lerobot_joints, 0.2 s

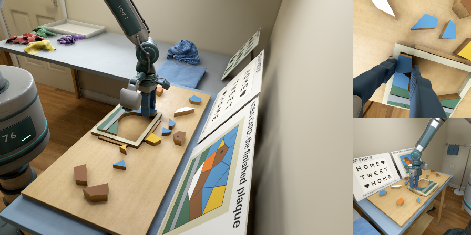R joints -43 43 105 0 31 -151, 423 368 48, 0 0 -100, 25 -97 0, 36. Torso joints 255. Camera 887 -199 554, -41 71 -58, 83 55 9
{"j1.pos": -43.2, "j2.pos": 43.4, "j3.pos": 105.4, "j4.pos": -0.4, "j5.pos": 31.0, "j6.pos": -150.8, "grip.pos": 40, "t1.pos": 255.0}

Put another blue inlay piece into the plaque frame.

{"j1.pos": -43.1, "j2.pos": 43.7, "j3.pos": 105.1, "j4.pos": -0.4, "j5.pos": 31.1, "j6.pos": -150.9, "grip.pos": 37, "t1.pos": 255.0}
